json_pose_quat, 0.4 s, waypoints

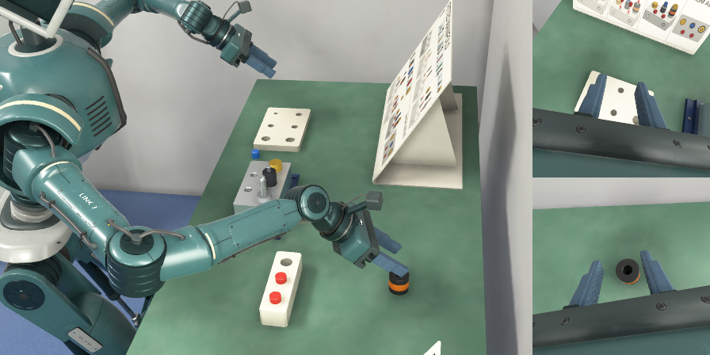R 661 -318 932, 74 1 -67, 1 -100 0, 50. L 468 274 1030, 76 -8 -65, -11 -99 0, 38. Base. Camera 460 -1263 1799, -1 82 -58, 100 -4 -8
{"right": {"position": [0.661, -0.318, 0.932], "rotation": [0.004, -0.914, -0.003, -0.406], "gripper": 0.050}, "left": {"position": [0.468, 0.274, 1.030], "rotation": [0.022, 0.906, -0.049, 0.420], "gripper": 0.038}, "base": [0.000, 0.000, 0.000]}

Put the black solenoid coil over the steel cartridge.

{"right": {"position": [0.667, -0.323, 0.922], "rotation": [0.004, -0.906, -0.004, -0.422]}, "left": {"position": [0.468, 0.274, 1.031]}}
